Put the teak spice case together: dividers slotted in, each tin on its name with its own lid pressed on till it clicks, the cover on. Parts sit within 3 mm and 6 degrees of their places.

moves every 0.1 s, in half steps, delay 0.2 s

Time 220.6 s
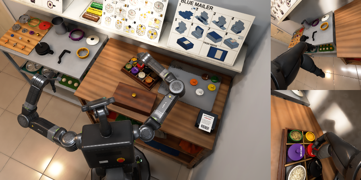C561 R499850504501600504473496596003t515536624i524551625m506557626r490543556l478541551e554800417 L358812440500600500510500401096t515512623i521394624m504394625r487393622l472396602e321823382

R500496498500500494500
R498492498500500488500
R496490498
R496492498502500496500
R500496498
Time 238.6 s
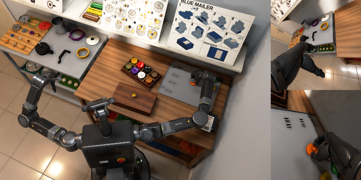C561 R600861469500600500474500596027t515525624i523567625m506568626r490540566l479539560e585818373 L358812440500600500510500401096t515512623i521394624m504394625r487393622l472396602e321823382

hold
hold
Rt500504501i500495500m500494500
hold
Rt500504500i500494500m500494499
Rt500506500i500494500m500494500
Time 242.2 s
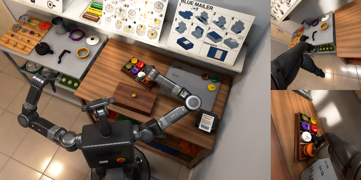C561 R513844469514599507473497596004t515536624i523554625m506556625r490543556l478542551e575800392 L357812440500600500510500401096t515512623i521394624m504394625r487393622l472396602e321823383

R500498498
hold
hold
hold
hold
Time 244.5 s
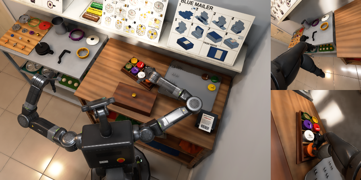C561 R514849470507599508472494596004t515535624i523554625m506556625r490543556l478542551e577804390 L358812440500600500510500401096t515512623i521394624m504394625r487393622l472396602e321823382

R502502498496500514500
R498502498
R498504498
R500506498
R500506498
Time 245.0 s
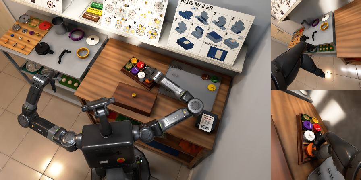C561 R514850470498600506473494596004t515535624i523554625m506556625r490543556l478542551e578806388 L358812440500600500510500401096t515512623i521394624m504394625r487393622l472396602e321823382

hold
R498498496t499511497i499495498m500493497
R496490496t500513496i499494498
R496488496m500492497
Rt500511497i499495498m500493497
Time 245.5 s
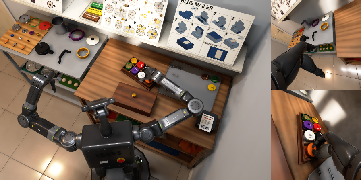C561 R514850469498600505473495596004t515536624i523554625m506556625r490543556l478542551e578806388 L358812440500600500510500401096t515512623i521394624m504394625r487393622l472396602e321823382

R500496498t499509497i499496498m500494497
R500500498
R500504498
hold
R500500498
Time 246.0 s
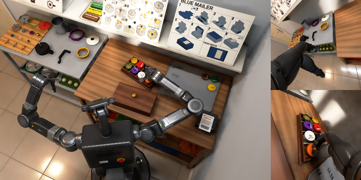C561 R514850469498600505473494596004t515536624i524554625m506556626r490543556l478542551e578806388 L358812440500600500510500401096t515512623i521394624m504394625r487393622l472396602e321823382

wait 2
R500498498500504502500t500505499i499498500m500497499
R500498498500506502500t500499500i500499500m500499500
R500496498500506500500i500501500m500501500
R500492498t500498500i500502500m500502500
R504478498t500498500i500503500m500503500
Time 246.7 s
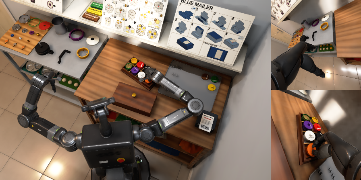C561 R514850469498600506475494597006t515534624i524554625m506557626r490543556l478542551e578806388 L358812440500600500510500401096t515512623i521394624m504394625r487393622l472396602e321823382

R514464498t500498500i500503500m500503500
R546464497500504500500t500493500i500510500m500509500r500499504l500499503
R578476496500510500500i500510500m500508499r500499503
R604488497498512500500i500508500r500498507l500498506
R616496497498514500500r500499504
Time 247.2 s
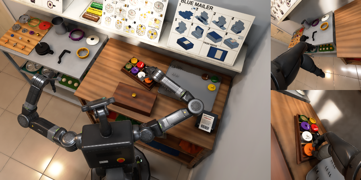C561 R519845469498600506478494597018t515529625i524562625m506564626r490542558l478541552e580807384 L357812440500600500510500401096t515512623i521394624m504394625r487393622l472396602e321823382

R620500499498516498500l500500503
R620502499498516498500i500501500r500500502l501500502
R618504501498516498500
R618506501498516498500r500500502
R620506503498516498500r500500502l500500501
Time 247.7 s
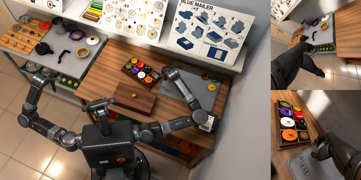C561 R548845469499600504490496599026t515526624i524567625m506568625r490541563l478540558e585816373 L358812440500600500510500401096t515512623i521394624m504394625r487393622l472396602e321823382

R618508503498516500500l500500501
R618510505498516500500
R620510507498516498500
R618510509498516498500
R616512511498516498500
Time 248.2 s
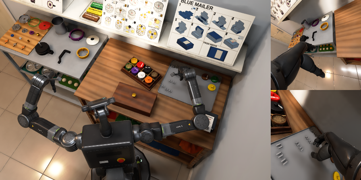C561 R578847470499600502504498600027t515526624i524568625m506568625r490541565l479539559e586819369 L358812440500600500510500401096t515512623i521394624m504394625r487393622l472396602e321823382

R616514515500516498500e493486522
R616516519500516498500e493480538
R613520525498516498500e486474556
R605520533498514498500e476468573
R579520536500512498500e470474581
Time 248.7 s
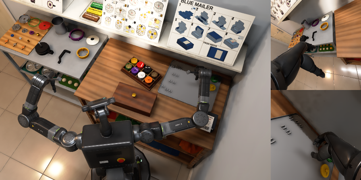C561 R608852473499600500518500598027t515526624i524568625m506568625r490541565l479539559e584815377 L358812440500600500510500401096t515512623i521394624m504394625r487393622l472396602e322823383

R553516536500508498500e464486579
R527510525e472496555
R508502512502502498500e487502524 Le500498498
hold
hold
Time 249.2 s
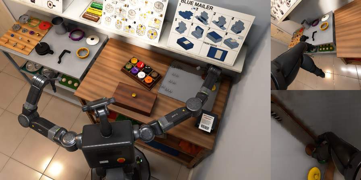C561 R623857481500600499525501597027t515526624i524568625m506568625r490541565l479539559e577811392 L358813440500600500510500401096t515512623i521394624m504394625r487393622l472396602e322823383

hold
R498508498
R498518498
R500524496
R500520496
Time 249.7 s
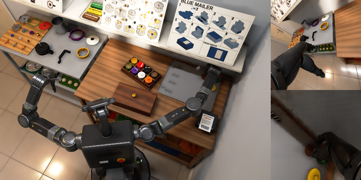C561 R623858481500600500525500597027t515526624i524568625m506568625r490541565l479539559e578812391 L358812440500600500510500401096t515512623i521394624m504394625r487393622l472396602e321823382

R498512496
hold
hold
hold
hold
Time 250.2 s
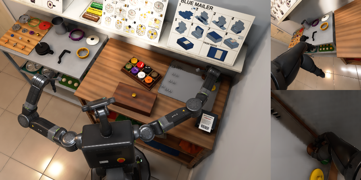C561 R623862481500600500525500597027t515526624i524568625m506568625r490541565l479539559e578813391 L358812440500600500510500401096t515512623i521394624m504394625r487393622l472396602e321823382

hold
R498494498
R496494498
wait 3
Rt500505500i500495500m500496500
hold
Rt500505500i500495500m500496500
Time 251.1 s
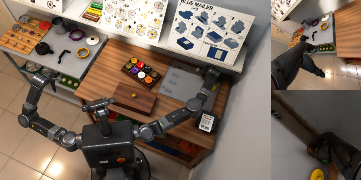C561 R623862481500600500525500597026t515526624i524568625m506567625r490541565l479539559e578813390 L358812440500600500510500401096t515512623i521394624m504394625r487393622l472396602e321823382

Rt500505500i500495500m500496500
Rt500505500i500495500m500496500
Rt500505500i500495500m500496500
Rt500505500i500494500m500496500
Rt500505500i500494500m500495500
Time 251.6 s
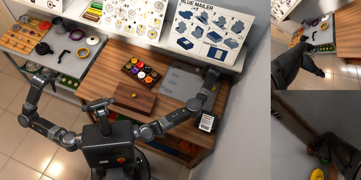C561 R623862481500600500525500597011t515534625i524559626m506561625r490541565l479539559e578813390 L358812440500600500510500401096t515512623i521394624m504394625r487393622l472396602e321823382

Rt500500499i500494500m501500500
Rt500504499i499498499m500498499
Rt501510497i499497498m500496498r500500499l500500499
Rt502515495i498497498m500494497r500500497l500500497
Rt502512496l501500497
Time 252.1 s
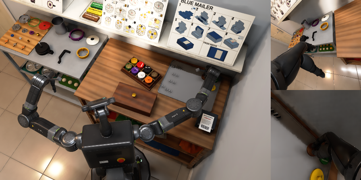C561 R623862481500600500525500597006t515535625i524554626m506559625r490541565l479539559e578813390 L358812440500600500510500401096t515512623i521394624m504394625r487393622l472396602e321823382

R496494498r500500497
R482480497t501510497i499495498r500500497l501501498
R462464497l500500498
R428454498500496498500r500500497l500500498
R400456497500492496500m499493497l500500498
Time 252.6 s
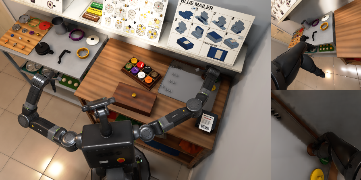C561 R622861481500600500525500597004t515538624i523555625m507559625r490541562l479540556e579813390 L358812440500600500510500401096t515512623i521394624m504394625r487393622l472396602e321823382

R384462499500490494500t501512496i499495498r500501497l500501498
R380466499500490494500t501514495i499494498m499492497l500501498
R378468499500490494500
R378470497498490496500t501514495r499501498l500501499
R378472497498490496500l500501499e498494506
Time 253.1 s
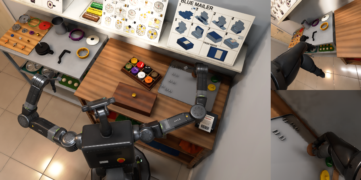C561 R596851481505600500519499598003t515538624i524554625m506559625r491541557l479541552e583812379 L358812440500600500510500401096t515512623i521394624m504394625r487393622l472396602e321823382

R378474497500490496500m500492496r499501499
R378476497500490496500
R378476499500490494500
R378478499500490494500
R378480499502490496500
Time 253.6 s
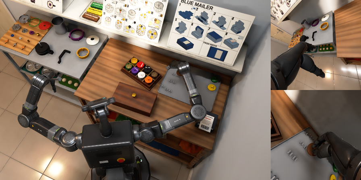C561 R566845481509600501510498599003t515538624i524554625m506559625r490542556l478542551e581808382 L358812440500600500510500401096t515512623i521394624m504394625r487393622l472396602e321823382

R378482497500490496500e475470541
R380486497500492496500e469464545
R382492497500492496500e465466549
R394498497502492496500e463464545
R424512496500494496500t500511496i499496498m500493497r500501500e473482535
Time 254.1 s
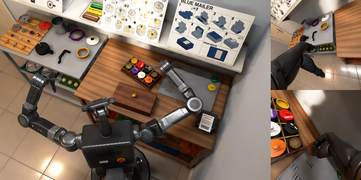C561 R539841481513599502503497600003t515538624i524554625m506559625r490542556l478542551e576801390 L358812440500600500510500401096t515512623i521394624m504394625r487393622l472396602e321823382

R458522499500496498500t500510497i499497499e485496522
R486518498t500509497m500494497e494504512
Re498498502
R502498498
R500498498
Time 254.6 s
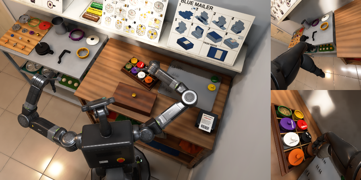C561 R523844481516599503499497600003t515538624i524554625m506559625r490543556l478542551e570797398 L358812440500600500510500401096t515512623i521394624m504394625r487393622l472396602e321823382

hold
hold
hold
R502500498
hold
hold
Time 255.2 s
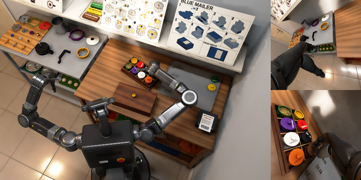C561 R523845481516599503499497600003t515538624i524554625m506559625r490543556l478542551e570797398 L358812440500600500510500401096t515512623i521394624m504394625r487393622l472396602e321823382

hold
R502500498504500502500
R502504498506500502500
R502508496506500502500
R500512496
R500514498
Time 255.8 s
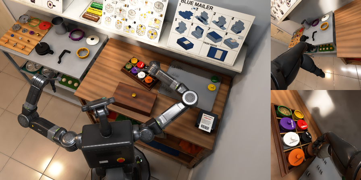C561 R523846482515599506499495600003t515538624i524554625m506559625r490543556l478542551e572798397 L358812440500600500510500401096t515512623i521394624m504394625r487393622l472396602e321823382

R500512498
R504506498
R506502498
R508498498
R508498498
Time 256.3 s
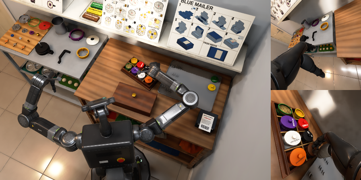C561 R523849481515599506499494600003t515538624i524554625m506559625r490543556l478542551e572799396 L358812440500600500510500401096t515512623i521394624m504394625r487393622l472396602e321823382

R508500498502500508500
R508502498502500514500
R506502498499498518500
R504504498499500518500
R502504498500500512500
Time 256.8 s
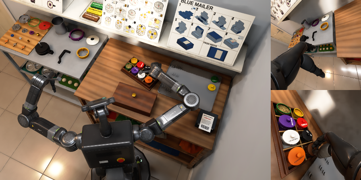C561 R525849481509599507499493600003t515538624i524554625m506559625r490543556l478542551e574801394 L358812440500600500510500401096t515512623i521394624m504394625r487393622l472396602e321823382

R498502498500500508500
R498502498
R498506498
R500506498
Rt499510497i499496499m500492497
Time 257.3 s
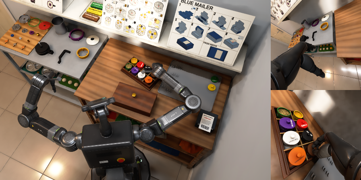C561 R525850481500600506499494600003t515538624i524554625m506559625r490543556l478542551e576803392 L358812440500600500510500401096t515512623i521394624m504394625r487393622l472396602e321823382

R498498500t500511496i499495498
R496492500t500513496m500491497
R496488500m500491496
hold
R500494498
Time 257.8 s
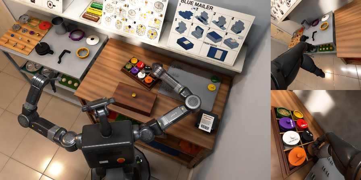C561 R525850482500600506499494600003t514538624i524553625m506559625r490543556l478542551e575802393 L358812440500600500510500401096t515512623i521394624m504394625r487393622l472396602e321823382

R500500498
R500504498
R500504498
hold
hold
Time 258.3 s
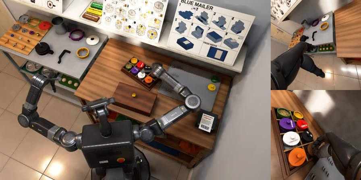C561 R524850482500600506499494600003t514538624i524553625m506559625r490543556l478542551e575802393 L358812440500600500510500401096t515512623i521394624m504394625r487393622l472396602e321823382

hold
R500498498500504500500t501510497i499497499m499493497
R500498498500506500500t500503499i500499500m500497499
Rt500499500i500501500m500501500
R500494498500504500500t500499500i500501500
R504478496t500498500i500502500m500502500
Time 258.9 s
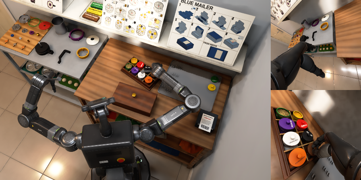C561 R524850482501600506502494600004t515538624i525554625m506560626r490543556l478542551e575802393 L358812440500600500510500401096t515512623i521394624m504394625r487393622l472396602e321823382

R514464494t500498500i500502500m500502500
R542462489t500494500i500508500m500505500r500499501l500499501
R575476482500504500500t500490500i500512500m500509500r500500503l500500503
R601488477498506500500i499510500m500506500r500499504l500499503e533542449
R611494473498506500500i499506500m500502500r500499503l501497504
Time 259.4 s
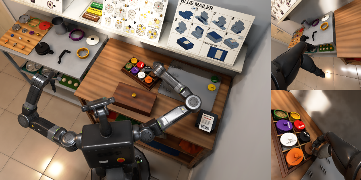C561 R530845480501600506503494600014t514533625i525559625m506565626r490542557l478541552e578803388 L358812440500600500510500401096t515512623i521394624m504394625r487393622l472396602e321823382

R617500471498506500500r500497504l501498505
R617500471498508500500t501499500r500498504l500500503
R617504471498508500500l500501503
R613504473498508500500r500500502l500500502
R615506473498508500500r500500502
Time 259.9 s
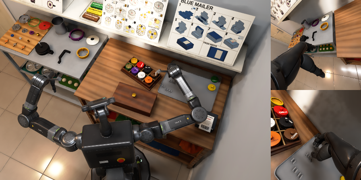C561 R558844474501600505509495599027t515526624i524568625m506568626r490540563l478539558e584815374 L358812440500600500510500401096t515512623i521394624m504394625r487393622l472396602e321823382

R617506473498508500500
R615508471498506500500
R615510471496506500500l501500500
R615510471498508498500
R615512473498508498500
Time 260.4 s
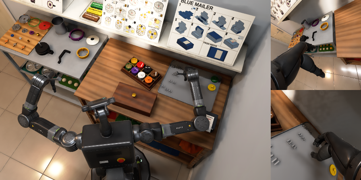C561 R586847467500600503515497599027t515526624i524568625m506568626r490540565l478539559e586823366 L358812440500600500510500401096t515512623i521394624m504394625r487393622l472396602e321823382

R613514473498508500500
R613516473498508500500
R611518473498508500500
R607520473498508498500
R587522478
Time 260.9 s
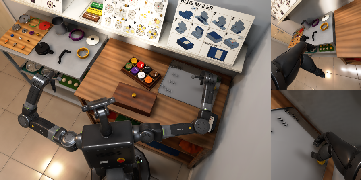C561 R615851460500600501522499598027t515526624i524568625m506568626r490540565l479539559e586823366 L358812440500600500510500401096t515512623i521394624m504394625r487393622l472396602e321823382

R562522484500504498500
R530514491
hold
hold
R498496498
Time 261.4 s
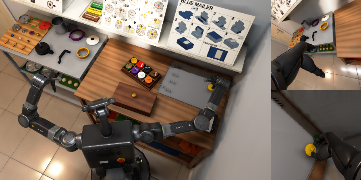C561 R632857456500600500525500597027t515526624i524568625m506568626r490540565l479539559e586821368 L358812440500600500510500401096t515512623i521394624m504394625r487393622l472396602e321823382

hold
R500496494 B500500501
R506496488500502500500 B500500504
R513496478500504500500 B500500507
R519496469500504500500 B500500511
R525498459500506500500 B500500515
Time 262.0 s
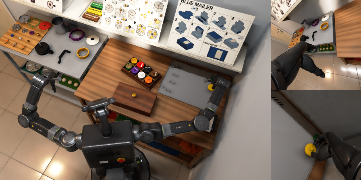C561 R632856456500600500525500597027t515526624i524568625m506568626r490540565l479539559e586822369 L357812439500600500511500401096t515512623i521394624m504394625r487393622l472396602e321823381

R531496451500508500500 B500500518
R534496445500508500500e505522476 B500500519
R538496441500508500500e503520474 B500500521
R540498439498510500500e503516476 B500500522
R538498441498510500500 B500500522
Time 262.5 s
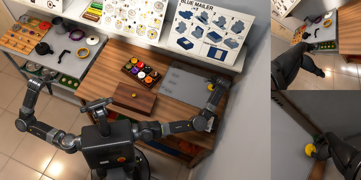C561 R632856456500600500525500597027t515526624i524568625m506568626r490540565l479539559e584827372 L351812433500600500517500401096t515512623i521394624m504394625r487393622l472396602e318823372

R538496441500510498500 B500500521
R536498445500508498500 B500500520
R531496451500506500500 B500500517
R527496459500506500500 B500500514
R521498467498506500500 B500500511
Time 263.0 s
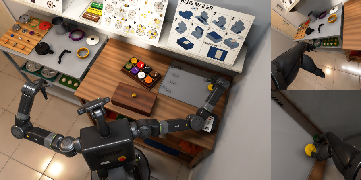C561 R631857456500600500525500597027t515526624i524568625m506568626r490540565l479539559e580832376 L343812425500600500525500403096t515512623i521394624m504394625r487393622l472396602e315823362

R513498476 B500500508
R506496488 B500500504
hold
hold
hold
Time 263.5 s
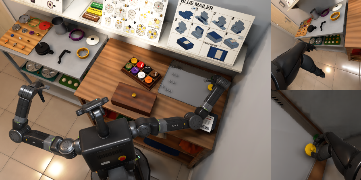C561 R632857456500600499525501597027t515526624i524568625m506568626r490540565l479539559e579833378 L340812422500600500527500404096t515512623i521394624m504394625r487393622l472396602e314823359

hold
Re502492494
hold
Re504482488
hold
Re504480486
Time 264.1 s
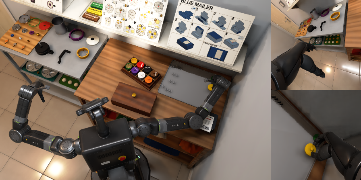C561 R632857456500600499525501597027t515526624i524568625m506568626r490540565l479539559e580832378 L340812422500600500527500404096t515512623i521394624m504394625r487393622l472396602e314823359

Re504482488
Re504480488
Re504484490
Re502480490 Le500498500
R500498496
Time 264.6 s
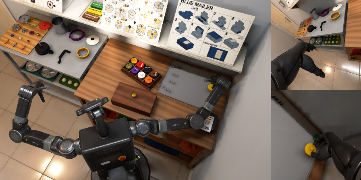C561 R632856456500600499525501597027t515526624i524568625m506568626r490540565l479539559e581827375 L340812422500600500527500404096t515512623i521394624m504394625r487393622l472396602e314823359

Re500484494
hold
hold
R498496498
hold
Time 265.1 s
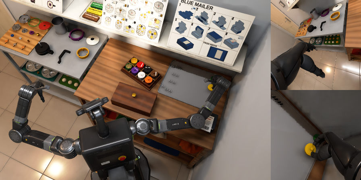C561 R632857456500600499525501597027t515526624i524568625m506568626r490540565l479539559e581824373 L340812422500600500527500404096t515512623i521394624m504394625r487393622l472396602e314823359

hold
R498508502
R498518504502500500500
R498522504e500512498
R498520502e500514498
R498512500
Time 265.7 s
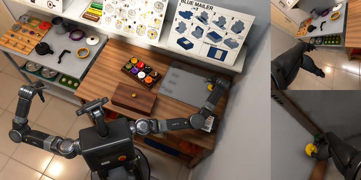C561 R632859456500600500525500597027t515526624i524568625m506568626r490540565l479539559e581824373 L340812422500600500527500404096t515512623i521394624m504394625r487393622l472396602e314823359

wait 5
R498496498
hold
hold
R498496498t500505500i500495500m500494500
hold
Rt500505500i500495500m500494499
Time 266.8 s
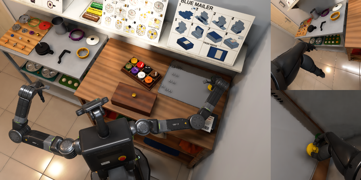C561 R631862457500600500525500597027t515526624i524568625m506568626r490540565l479539559e581826373 L340812422500600500527500404096t515512623i521394624m504394625r487393622l472396602e314823359

Rt500505500i500495500m500494499
Rt500504500i500495500m500494500
Rt500505500i500495500
Rt500505500i500495500m500495500
Rt499500500i500495500m500499500
